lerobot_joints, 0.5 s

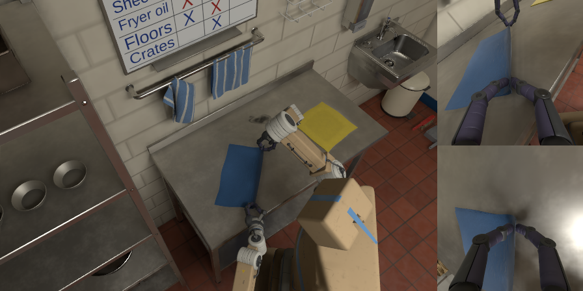R joints 134 6 108 125 61 6 -39, 319 -503 909, 34 0 -94, -94 1 -34, 1, tips 0 -2 146, 0 16 146. L joints 71 6 -88 107 -26 -28 147, 313 -191 903, 16 -88 -44, -94 0 -33, 0, tips 0 7 147, 0 -9 148. Torso joints 415. Camera 298 440 2299, 14 -55 -83, -98 -20 -3
{"right_j1.pos": 133.8, "right_j2.pos": 5.9, "right_j3.pos": 108.1, "right_j4.pos": 125.4, "right_j5.pos": 61.4, "right_j6.pos": 5.8, "right_j7.pos": -39.2, "right_grip.pos": 1, "right_thumb_x.pos": 0.0, "right_thumb_y.pos": -1.6, "right_thumb_z.pos": 145.5, "right_index_x.pos": 0.0, "right_index_y.pos": 15.9, "right_index_z.pos": 146.0, "left_j1.pos": 70.8, "left_j2.pos": 5.7, "left_j3.pos": -87.8, "left_j4.pos": 107.0, "left_j5.pos": -26.0, "left_j6.pos": -28.4, "left_j7.pos": 147.2, "left_grip.pos": 0, "left_thumb_x.pos": 0.0, "left_thumb_y.pos": 7.3, "left_thumb_z.pos": 146.7, "left_index_x.pos": 0.0, "left_index_y.pos": -9.1, "left_index_z.pos": 148.4, "t1.pos": 415.1}

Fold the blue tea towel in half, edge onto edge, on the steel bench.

{"right_j1.pos": 131.5, "right_j2.pos": 3.4, "right_j3.pos": 109.1, "right_j4.pos": 120.2, "right_j5.pos": 59.2, "right_j6.pos": 12.9, "right_j7.pos": -32.5, "right_grip.pos": 100, "right_thumb_x.pos": 0.0, "right_thumb_y.pos": -74.8, "right_thumb_z.pos": 145.4, "right_index_x.pos": 0.0, "right_index_y.pos": 87.2, "right_index_z.pos": 140.1, "left_j1.pos": 70.5, "left_j2.pos": 5.4, "left_j3.pos": -85.3, "left_j4.pos": 104.6, "left_j5.pos": -30.5, "left_j6.pos": -22.8, "left_j7.pos": 155.2, "left_grip.pos": 100, "left_thumb_x.pos": 0.0, "left_thumb_y.pos": 88.0, "left_thumb_z.pos": 138.8, "left_index_x.pos": 0.0, "left_index_y.pos": -74.1, "left_index_z.pos": 146.4, "t1.pos": 415.3}
